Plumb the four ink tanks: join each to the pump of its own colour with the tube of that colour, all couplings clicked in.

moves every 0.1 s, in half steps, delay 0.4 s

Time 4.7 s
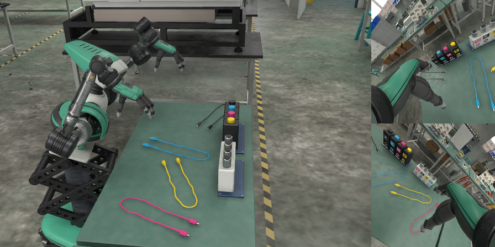C529 R452653547500600500600500502096t515488623i521606624m504606625r487607622l472604602e385675537 L479649649500600500400500497096t515512623i521394624m504394625r487393622l472396602e439651716

hold
R496492500 L496490500
R494474500500500498500e484472501 L492472500500500498500e492478498
R492454502e472448500 L490454499e488460497
R490442501e468432500 L490440501e486448495
R494446502e472432502 L496446502e488454491
R502450500e474434505 L504452500e491460489
R510462499e478442503 L510464499e494468494
R510478499e482458497 L510480501e500474502
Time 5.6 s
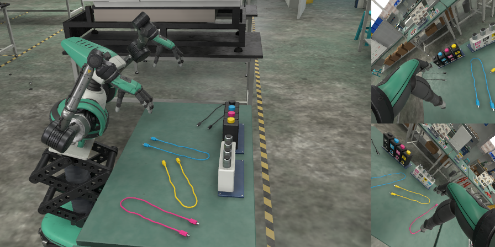C529 R451645547501600500600499502096t515488623i521606624m504606625r487607622l472604602e382669538 L478642649501600500400501497096t515512623i521394624m504394625r487393622l472396602e437646715

R508494500500500502500e492480496 L508496500500500502500
Re498494498
hold
hold
hold
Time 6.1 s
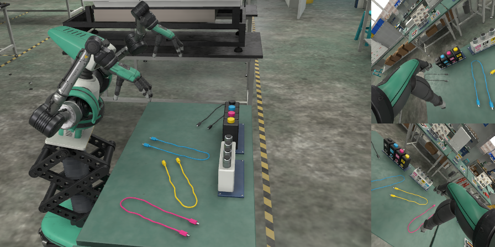C529 R452636547500600500600500502096t515488623i521606624m504606625r487607622l472604602e376653538 L478632649501600500400501498096t515512623i521394624m504394625r487393622l472396602e435636713

hold
Ri499500500m500492500r500498500
Ri497500500m500470494r500475500l501490505
Ri495500500m501447474r501445484l504460505 L500500500
Ri495500500m502450454r502441458l507438483
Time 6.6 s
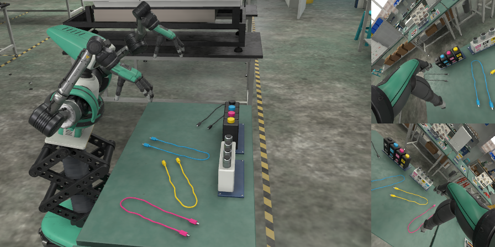C529 R452636547500600500600500503096t515488623i521606624m504606625r487607622l472604602e376652538 L479633649500600500400500497096t515512623i521394624m504394625r487393622l472396602e435636714

Rm502471458r502463446l506449456
Rr501488463l503477457
Rl500498474
Rm500500498r500501497l500500494
Rm500500499r501501499l501500498
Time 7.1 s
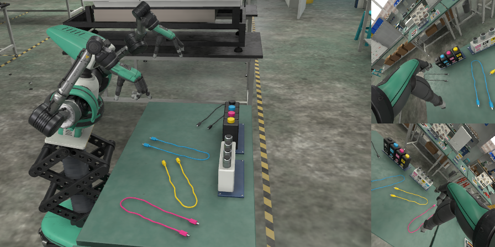C529 R452636547500600500600500503074t515488623i516605624m505547589r489544592l477549597e376652538 L479633649500600500400500497096t515512623i521394624m504394625r487393622l472396602e435636714

Rl501500498
Rr500500499
hold
hold
hold
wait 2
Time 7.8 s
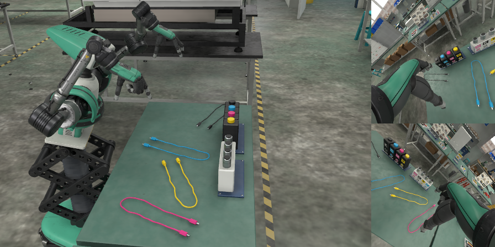C529 R452636547500600500600500503072t515488623i515605624m506544575r490540566l479539560e376652538 L479633649500600500400500497096t515512623i521394624m504394625r487393622l472396602e435636714

hold
R511514515506498500500t500505502i500489502 L499510522492498500500e508512536
R526532529514494501500t500511502i500483500 L499522546484494499500e510518575
R540552546518492501500t500511501i500484496 L500538572480492499500e502520612
R543564552518490501500t500511500i500489489 L499546586480492499500e487518629
R543572552518490501500t500509495i501489484 L497550594482494499500e473522635
R539576548518492501500t500510490i501490488 L495550594484494499500e469536623
R540582544518492501500t500512483i501490493 L495550594486494501500e468548608
R542584542516492501500t500510486i500497498 L499550596486496501500
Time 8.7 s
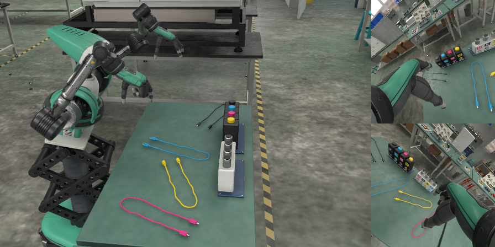C529 R457642552499600508600501506054t515497625i515588624m506544575r490540566l479539560e378656537 L479637657501600491400501494096t515512623i521394624m504394625r487393622l472396602e436639727

R540586540516492501500t501511492i501496500 L499550596486496499500
R534584542516494501500t499501501i500498500m500500499 L497548598488496499500
R532584540514494501500t500506499i501490497m500500497r500500498l500501498 L495548594488494499500
R532586536514494503500t501503499i500498500m500500499r500500501l500501500 L495548592488494499500
R532588536514494503500t501499498i500501501m500500501r500500501 L495548592488496497500
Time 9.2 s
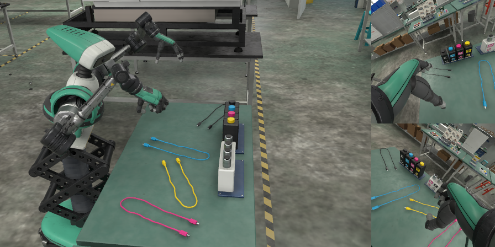C529 R468663565496597523599500514028t516515609i517573607m506544575r490540566l479539560e384671534 L478651681503597476401500489096t515512623i521394624m504394625r487393622l472396602e429649759

R532590538514494503500t501502499l500500501 L497548594486496497500
R532592536514492501500 L497546596486494499500
R530592532514492501500 L495544596486494499500
R529592528514494503500e505540512 L495542596484494497500
R525590523512494503500 L495540596484494497500
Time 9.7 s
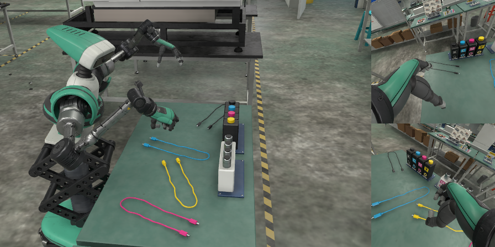C529 R477686576493593536598500520020t517522607i517569607m506544573r490540566l479539559e389688535 L477663705506594465401501484096t515512623i521394624m504394625r487393622l472396602e412665780

R523592521510496503500 L495534586484494495500
R521596519 L498526570484494495500
R517582515502500500500 L500514542
R511560511 L499504516
R508534506
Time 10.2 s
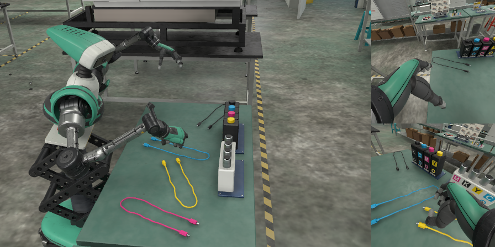C529 R484710585487588546596500527018t517524606i517570608m506544574r490540566l478539560e391700539 L477675730510588453402500479096t515512623i521394624m504394625r487393622l472396602e384673790

R504514504
R502502502
hold
hold
R498518498t500502500i500497500
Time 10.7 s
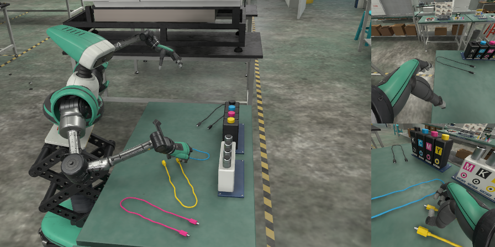C529 R488728588486586548596500528018t517524606i517570608m506544574r490540566l478539560e392708542 L476679740513584447403501477096t515512623i521394624m504394625r487393622l472396602e374673791

R498536496t500505500i500495500
R496538496i500495500
R496528498i501495500
R494516498i501495500
R494506498t501501500i501495500
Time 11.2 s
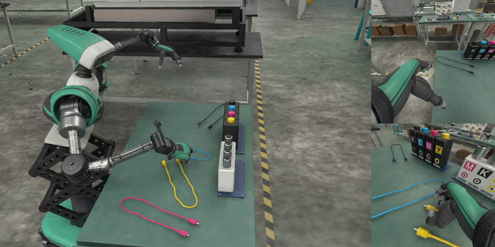C529 R488730589487587548596500527018t517524606i517570608m506544574r490540566l478539560e391709542 L476678740513584447403501477096t515512623i521394624m504394625r487393622l472396602e374673791

R496506500t500501501i500495500
R496506500t500502501i500495500
Rt499503501i500495500
Rt500503499i501496498r500500499
Rt500510495i502489494m500500497r500500497l501500498
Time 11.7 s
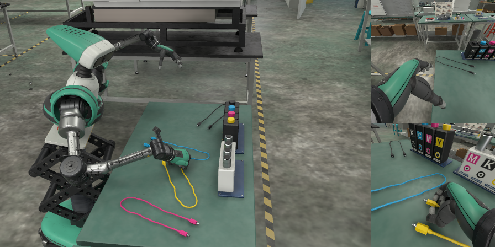C529 R487736588487587548596499527008t518530606i518562608m506544574r490540566l478539560e389711543 L476678740513584447403501477096t515512623i521394624m504394625r487393622l472396602e374673791

Rt502517491i504483490
Rt502519490i504483489m500500497r500500497l501500497
Ri504483490m500500497r500500497
Rm500500497l501500497
Rm500500497r500500497
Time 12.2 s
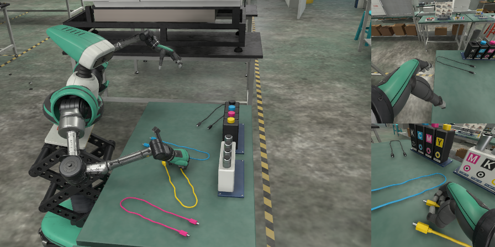C529 R487736588487587548596499527004t518533606i518558607m506544574r490540565l479539559e389711543 L476679740513584447403501477096t515512623i521394624m504394625r487393622l472396602e374673791

R500504502m500500497l500500498
R500502502m500500497r500501497l500500498
R500496502
R500486500500502500500m500500497r500501498l500501498
R502474496500508502500t501516491i503484491r500501498
